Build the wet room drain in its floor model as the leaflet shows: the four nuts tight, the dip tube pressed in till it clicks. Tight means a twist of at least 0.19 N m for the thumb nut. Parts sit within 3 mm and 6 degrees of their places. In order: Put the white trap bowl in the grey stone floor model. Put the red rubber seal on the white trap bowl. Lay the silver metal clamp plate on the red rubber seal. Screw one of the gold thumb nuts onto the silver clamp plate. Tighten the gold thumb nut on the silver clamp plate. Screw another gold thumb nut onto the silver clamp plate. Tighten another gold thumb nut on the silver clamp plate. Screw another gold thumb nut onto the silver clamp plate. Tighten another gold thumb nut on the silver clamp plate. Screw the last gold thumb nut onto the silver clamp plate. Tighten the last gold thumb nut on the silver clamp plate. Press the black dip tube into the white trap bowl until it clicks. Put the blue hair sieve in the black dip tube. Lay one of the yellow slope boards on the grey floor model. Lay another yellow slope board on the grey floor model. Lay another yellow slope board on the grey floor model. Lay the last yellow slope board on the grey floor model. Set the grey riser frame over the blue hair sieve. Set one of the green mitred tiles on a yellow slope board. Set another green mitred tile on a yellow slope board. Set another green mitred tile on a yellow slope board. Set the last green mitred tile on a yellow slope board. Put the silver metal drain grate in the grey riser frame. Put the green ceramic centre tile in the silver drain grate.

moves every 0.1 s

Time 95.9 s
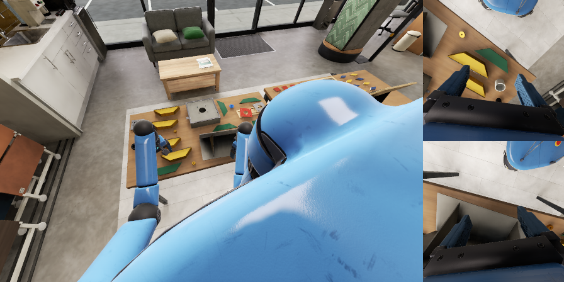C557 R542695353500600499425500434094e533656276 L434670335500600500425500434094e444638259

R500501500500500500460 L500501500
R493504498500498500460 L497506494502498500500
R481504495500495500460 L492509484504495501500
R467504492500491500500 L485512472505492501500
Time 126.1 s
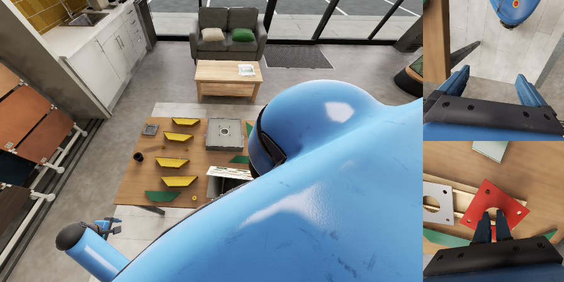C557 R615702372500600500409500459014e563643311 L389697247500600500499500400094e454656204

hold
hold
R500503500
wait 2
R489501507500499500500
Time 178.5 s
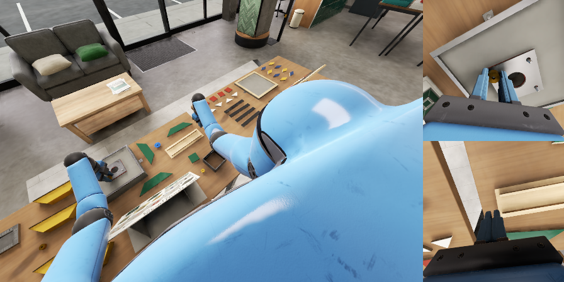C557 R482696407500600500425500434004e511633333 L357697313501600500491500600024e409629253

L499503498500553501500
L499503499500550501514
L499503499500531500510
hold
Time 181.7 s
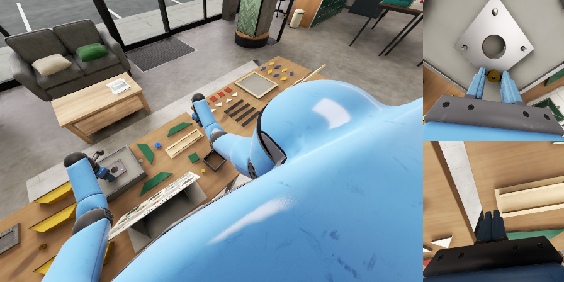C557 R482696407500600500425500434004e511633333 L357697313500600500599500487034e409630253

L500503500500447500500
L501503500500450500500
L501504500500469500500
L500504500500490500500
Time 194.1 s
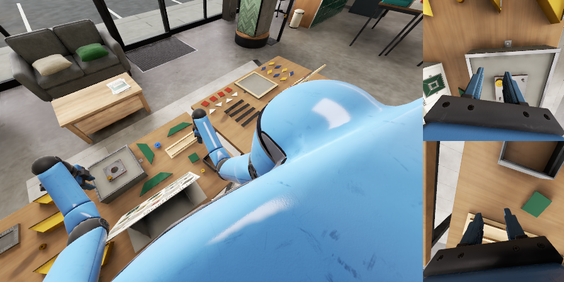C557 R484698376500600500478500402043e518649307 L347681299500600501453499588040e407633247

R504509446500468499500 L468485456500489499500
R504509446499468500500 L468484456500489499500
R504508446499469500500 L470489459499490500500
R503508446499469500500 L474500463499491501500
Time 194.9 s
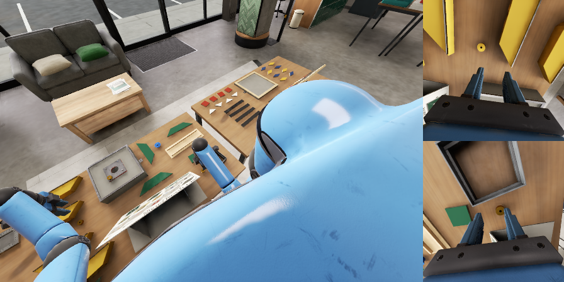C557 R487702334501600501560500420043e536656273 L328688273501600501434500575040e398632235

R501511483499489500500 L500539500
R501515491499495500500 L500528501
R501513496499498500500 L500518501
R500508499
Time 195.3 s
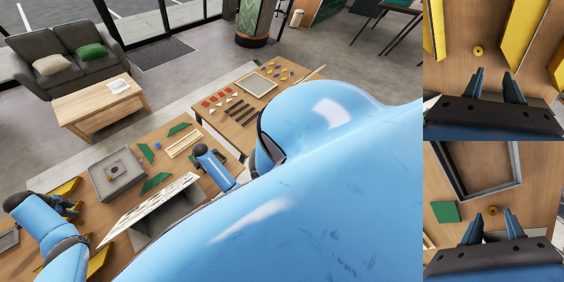C557 R487705330501600500566499425043e539655269 L328697273500600501434500575040e398632234

hold
hold
hold
R500513500
R499523501
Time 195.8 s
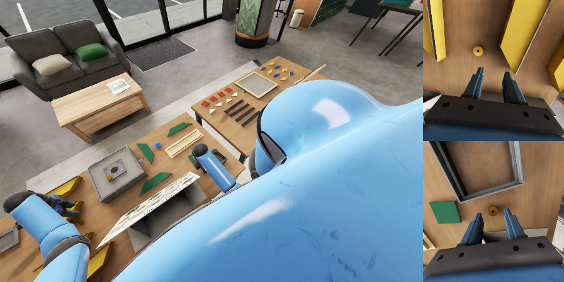C557 R487706330501600500566500425043e539655270 L328697273500600501434500576040e398632235

R499523501
R499518500501500501500
R500512500
hold
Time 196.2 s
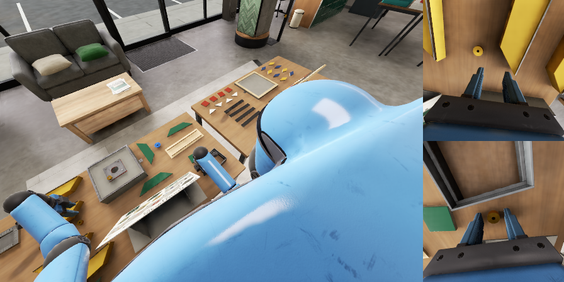C557 R487714330500600500566500425043e539655269 L328697273500600501434500576040e398632234

hold
R500503500500500500460
R500504500500500500460
R500504500500500500460
hold
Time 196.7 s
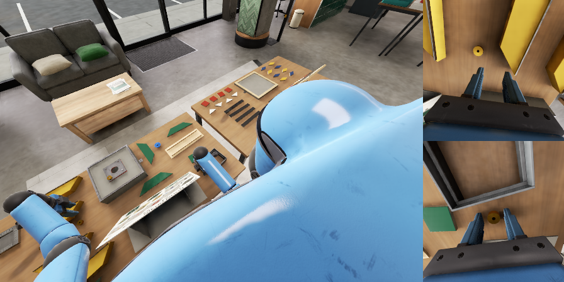C557 R487714330500600500566500425035e539655269 L328697273500600501434500576040e398632235

R500503500500500500464
hold
R500502500
R501491500
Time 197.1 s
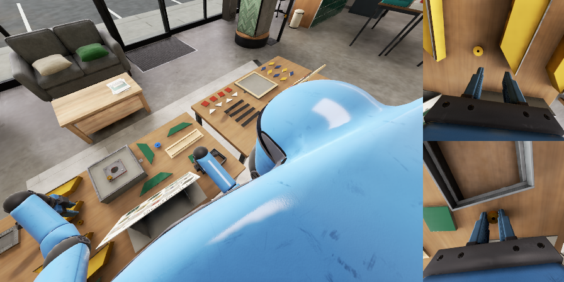C557 R487713330500600500566500425022e539655269 L328697273500600501434500576040e398632235

R501480500
R501480499
R500486500
R500494500
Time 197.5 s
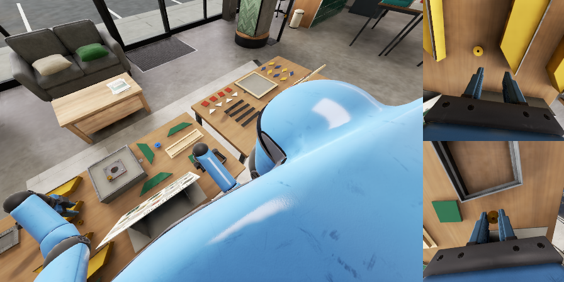C557 R487704330500600501566501425022e539655270 L328697273500600501434500576040e398632235

hold
hold
R501499507500502500500 L501491500
R502494516500503500500 L501477500
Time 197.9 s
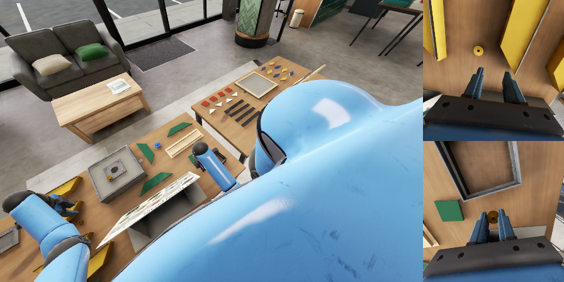C557 R487702332500600501565500424022e538655270 L328695273500600501434500576040e399633234

R504492528500505500500 L500468497500499500500
R505492540500507500500 L499466492500497500500
R506490549500508499500 L497475481500495500500
R507489553500508499500 L495490470499493499500
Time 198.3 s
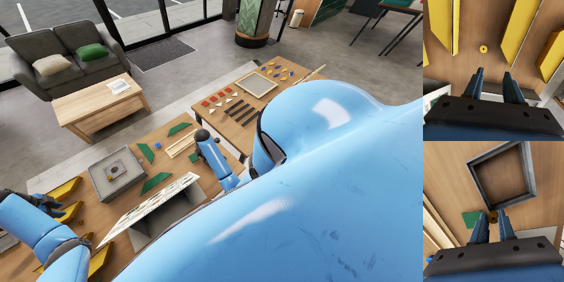C557 R489697348500600500558500418022e530656281 L328680269499600501431499573040e399634232

R507488554500509500500 L493506459499491499500
R507487554501509500500 L493518451500489500500
R506487554501509499500 L495523447500487500500
R507487554500509499500 L497524446500487500500
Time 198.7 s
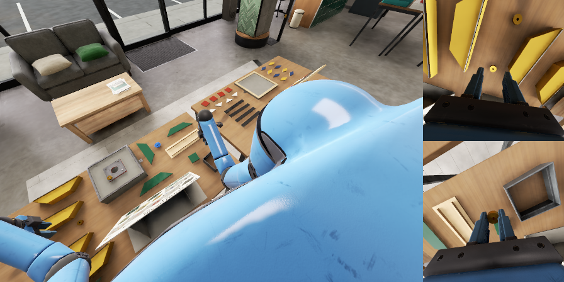C557 R492690373500600500546500411022e522652301 L325684248500600501420500560040e400638223

R507488554500509500500 L501523447500487500500
R507489553501509500500 L507522447500486500500
R506490546501508500500 L515522448499486500500
R505492537501506500500 L521520450499486500500
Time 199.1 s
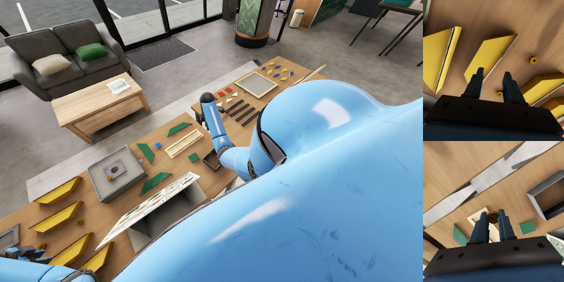C557 R495683395500600499533499406022e519643321 L328693224500600501409500542040e407644212

R504496526501504500500 L528518453500486500500
R503499516501503500500 L534516455500487500500
R501501507 L537515457499487500500
R500502502 L538515460499487500500
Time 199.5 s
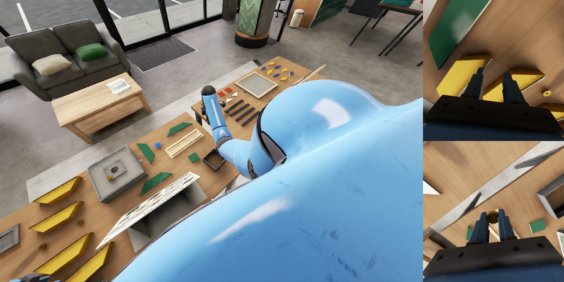C557 R497681404500600500529500404022e518638328 L340698207500600501403499525040e422651205

L539515460500487500500
L540514460500487499500
L539513460499487499500
L539513460499487500500
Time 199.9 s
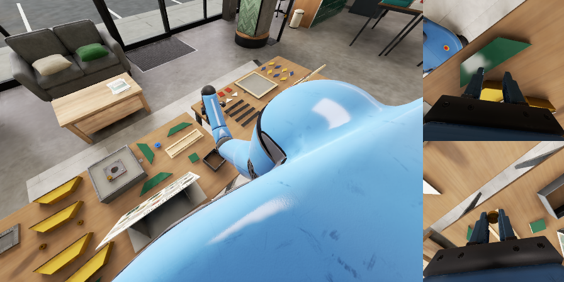C557 R496681404500600500529500404022e518638328 L358702189500600501400500505040e438655203

L539514460500488500500
L538514460500488500500
L538514461499487499500
L537514463499487499500
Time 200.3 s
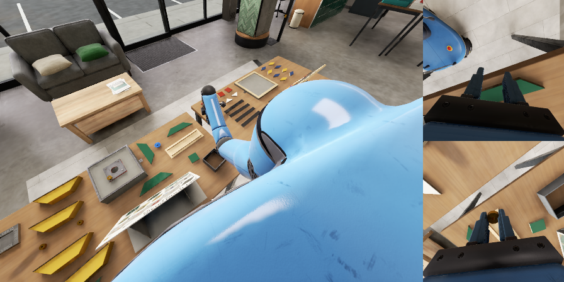C557 R496681404500600500529500404022e518638328 L377707169499600501402500482040e449656204

L532512467499490500500
L526511472499492500500
L518509480499494499500
L511507487499496499500
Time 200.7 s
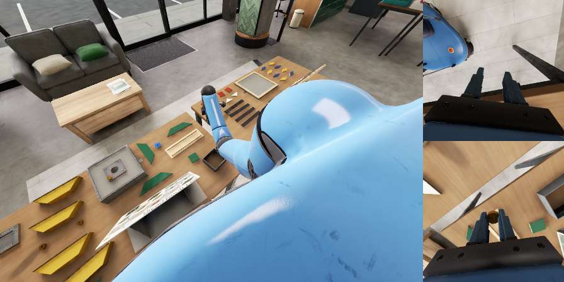C557 R496681404500600500529500404022e518638328 L389710157499600500405500469040e452656206

L505506493
hold
L500503500500500500500
hold
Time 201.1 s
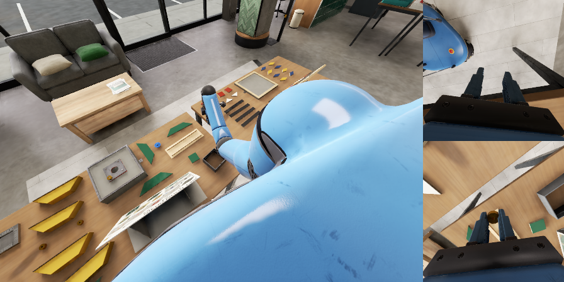C557 R496681404501600500529500404022e518638328 L391711155500600500405500468040e452656206

L500504500
B501505509
B503515524
B504526539
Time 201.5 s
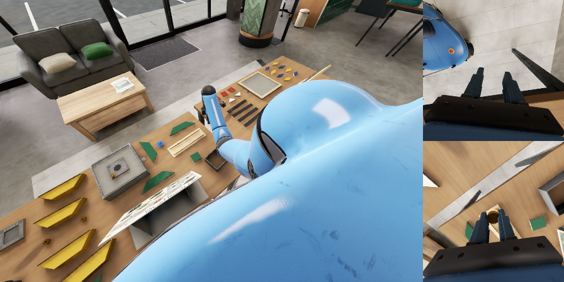C557 R496681403500600500529500404022e514638327 L390710155499600500405499468040e450656204

B505535552
B506541562
B506544566
B505543565
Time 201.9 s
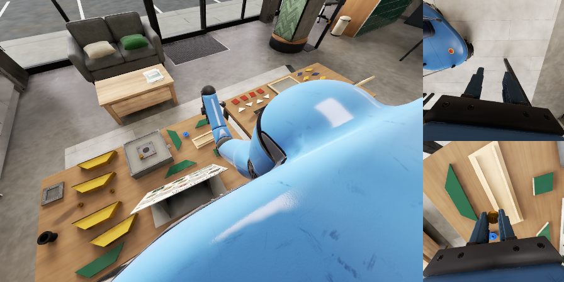C557 R497681404501600500529500404022e519638328 L391711155500600500405500468040e454656206

B505540560
B505533551
B504524539
B502514523
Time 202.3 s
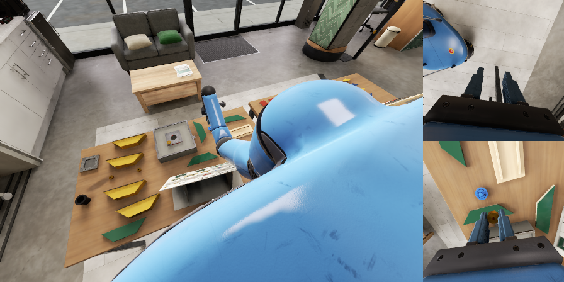C557 R497681404501600500529500404022e519638329 L391711156500600500405500468040e453656207

B501506510
B505507513
B510515528
B515525543
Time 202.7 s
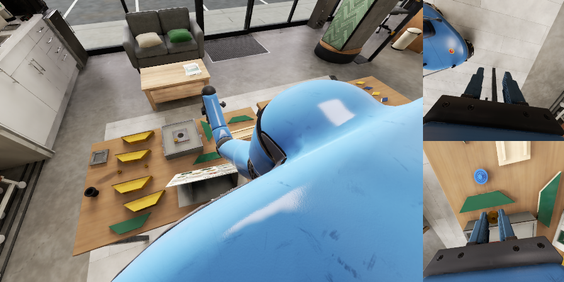C557 R495681403499600500529500404022e514638327 L389710155499600500405499468040e449656205

B519533554
B522538562
B522540566
B521538564
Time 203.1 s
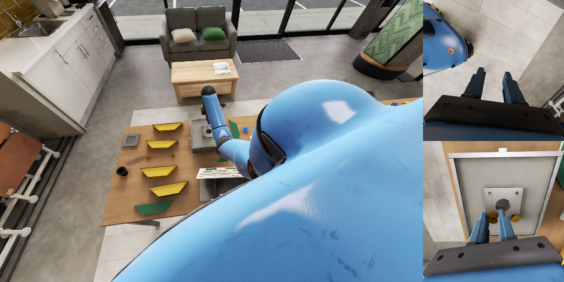C557 R497681404501600500529500404022e520638328 L391711155500600500405500468040e454656206

B518533557
B515527548
B511519534
B506509517
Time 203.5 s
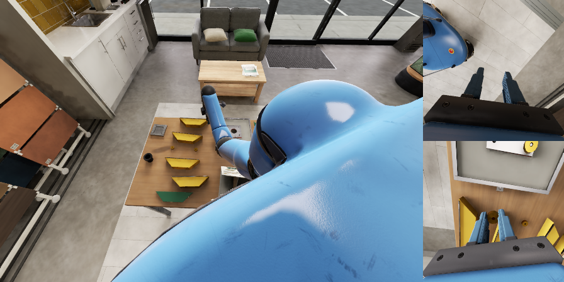C557 R497681404501600500529500404022e517638328 L391711155500600500405500468040e452656206

B504504509
B508506515
B516511529
B523517541
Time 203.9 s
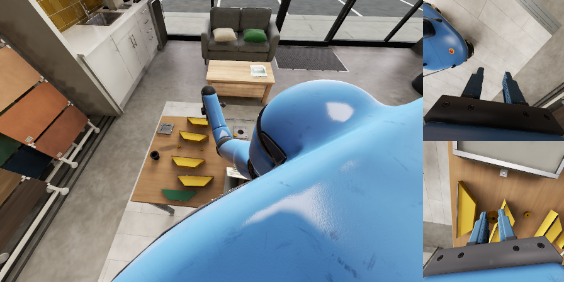C557 R495681404500600500529500404022e513638329 L389710155499600500405499468040e449656206

B528522551
B532525558
B533526561
B531525560
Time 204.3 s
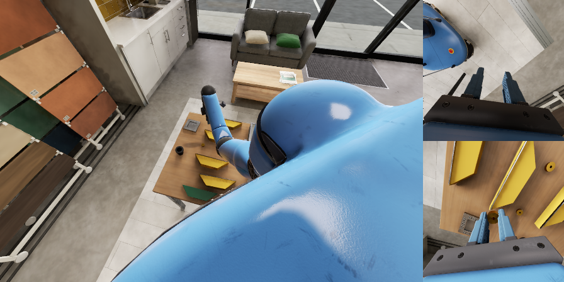C557 R497681403501600500529500404022e519638328 L391711155500600500405500468040e454656205

B528523556
B524518547
B519514536
B512509523
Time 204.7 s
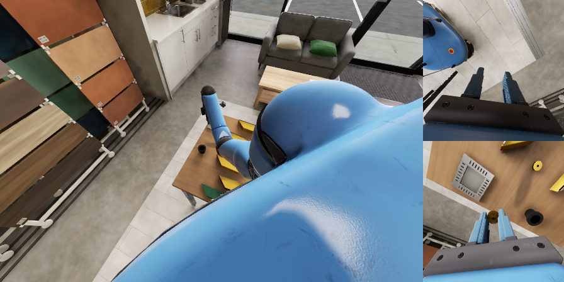C557 R497681404501600500529500404022e519638328 L391711155500600500405500468040e453656206

hold
hold
hold
hold
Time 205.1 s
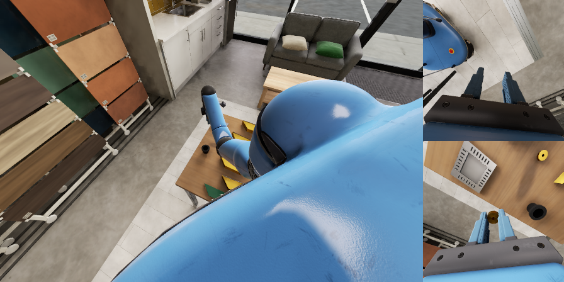C557 R496681404500600500529500404022e517638328 L390711155500600500405500468040e452656206

hold
hold
R511502496 L498502500
R528503492500501500500
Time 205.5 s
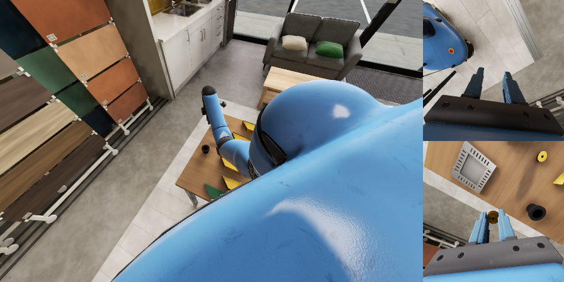C557 R499681403501600500529500404022e520639327 L391711155500600500405500468040e453656206

R543505488500502500500
R553506485500502500500
R556507484500502500500
R555508484499503500500
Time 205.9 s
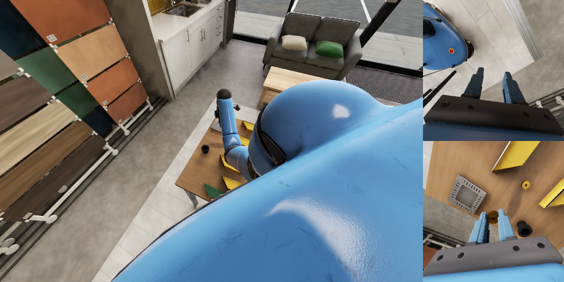C557 R520682397500600501526500403022e527645320 L390710155500600500405500468040e452656206

R554508484
R555507484500502499500
R556507484500503499500
R556507484
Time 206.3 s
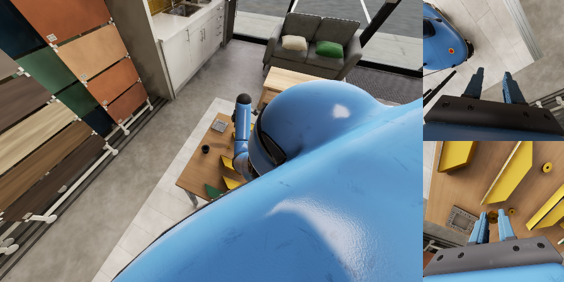C557 R545683390500600500522500403022e537648313 L391710155500600500405500468040e452656206

R556506484500502499500
R556507484500503499500
R556507484 L500504500
R555507484500502500500
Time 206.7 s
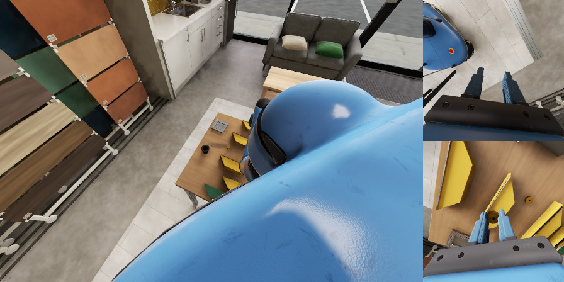C557 R566685384500600500519500402022e544649310 L390710155500600500405500468040e452656206

R556507484500503500500
R556507484500502499500
R556507484500502499500
R556507484500502499500
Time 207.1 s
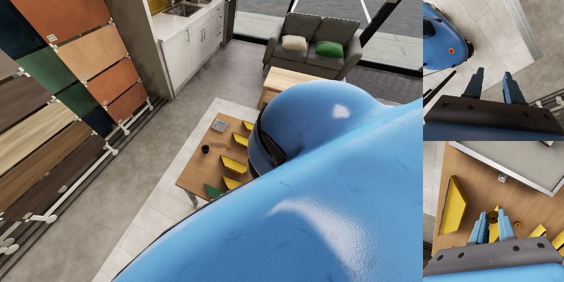C557 R594686375500600500516500401022e553647309 L390710155500600500405500468040e452656206

R557507485500502499500
R556508484500503499500
R556508484500503499500
R555507485500502499500
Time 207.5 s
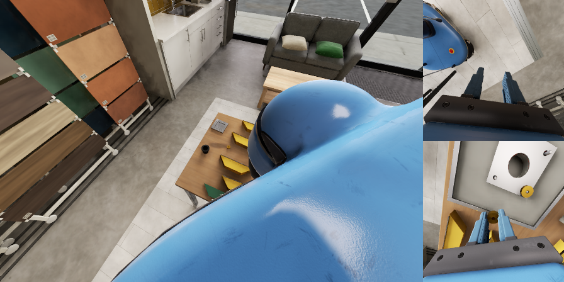C557 R617688369500600500512500401022e565643311 L390710155500600500405500468040e452656206

R555506485500502500500
R553506485500502500500
R546506487500502499500
R536506490
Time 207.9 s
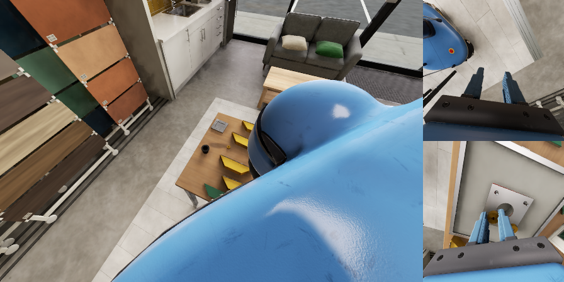C557 R642690361500600500509500400022e579634313 L390710155500600500405500468040e452656206

R523507494500501499500
R511509498
R504507500
hold
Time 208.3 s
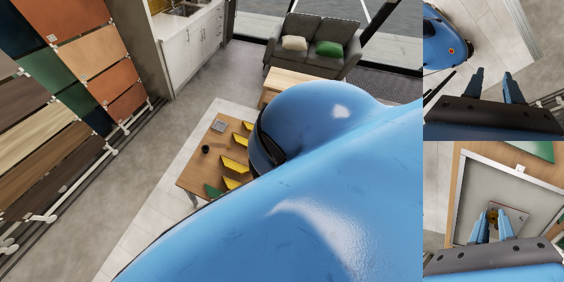C557 R649692360501600500508500400022e584630313 L390710155500600500405500468040e452656206

hold
hold
R501507499
R502510499
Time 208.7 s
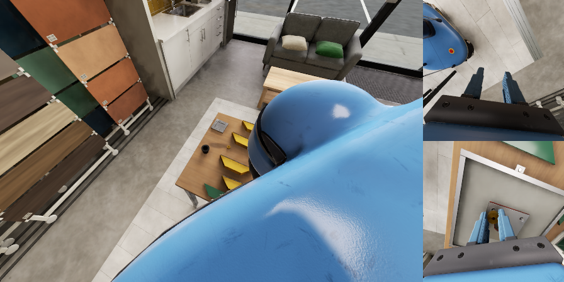C557 R650692359501600500508500400022e584630313 L390710155500600500405500468040e452656206

R502508499
hold
hold
hold
R499507500500500501500
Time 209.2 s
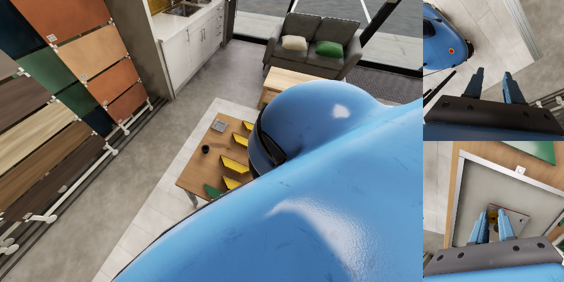C557 R650693359501600500508500400022e585630313 L390710155500600500405500468040e452656206

R499511500
R500512500
R500511500
R500508500
